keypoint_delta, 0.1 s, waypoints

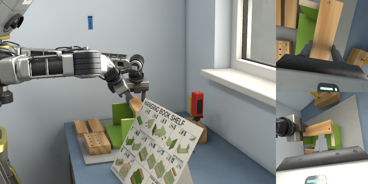R -43 373 1592, 42 70 57, 29 49 -82, 0. L -25 446 1771, -6 94 34, 98 -1 19, 59. Base. Camera 613, -1 22 98, 100 3 0

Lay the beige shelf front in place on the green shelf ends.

R500499500499500499499500500 L495509499492502496511501501 B500500500
